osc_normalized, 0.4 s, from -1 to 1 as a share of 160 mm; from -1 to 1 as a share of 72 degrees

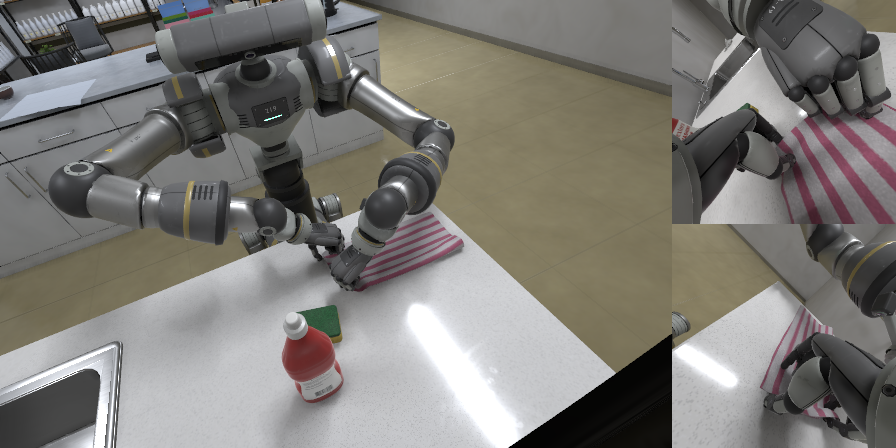R 507 -1 923, 1 5 -100, 6 100 5, 27, tips 12 11 104, 12 63 105, 6 36 62, -8 34 56, -18 33 50. L 607 3 921, 0 6 -100, 1 100 6, 0, tips 13 -33 103, 14 -46 103, 6 -38 52, -8 -36 47, -18 -35 42. Camera 1022 -116 1502, -70 19 -68, 39 91 -15

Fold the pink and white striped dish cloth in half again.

[0.002, 0.030, 0.000, 0.008, 0.003, 0.000, 0.86, 0.004, 0.064, -0.013, 0.008, -0.071, -0.015, 0.000, 0.000, -0.025, 0.000, -0.001, -0.017, 0.002, 0.002, -0.016, 0.000, 0.000, 0.000, 0.000, 0.000, 0.000, 1.00, 0.000, 0.000, 0.000, 0.000, 0.000, 0.000, 0.000, 0.000, 0.000, 0.000, 0.000, 0.000, 0.000, 0.000, 0.000]
